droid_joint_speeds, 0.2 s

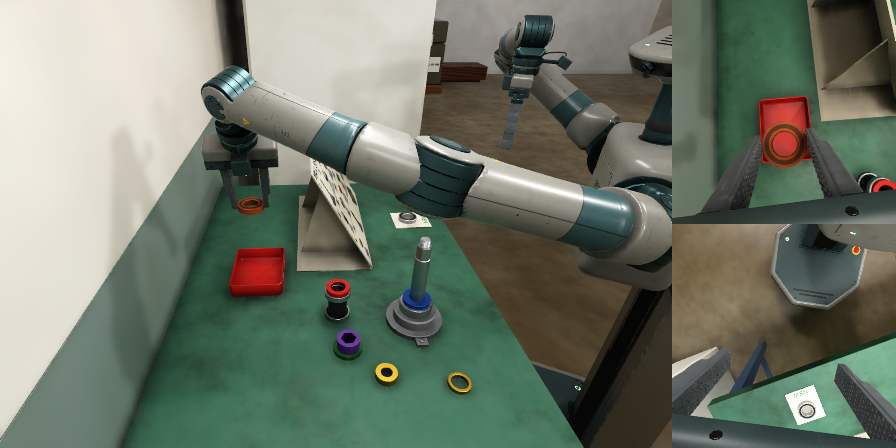R joints 118 38 -68 131 -47 102 -78, 339 -156 273, 0 0 -100, 0 100 0, 128. L joints 113 37 -105 41 122 -89 127, 792 407 231, 21 -33 -92, -84 -54 1, 54. Torso joints 605. Base. Camera 321 998 616, 36 -78 -51, -90 -43 1

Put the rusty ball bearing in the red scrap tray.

[0.01, 0.00, 0.00, 0.00, 0.01, 0.00, 0.01, 0.00, -0.11, 0.14, -0.27, 0.59, 0.09, 0.60, 0.46, 0.66, -0.001, 0.000, 0.000, 0.00]
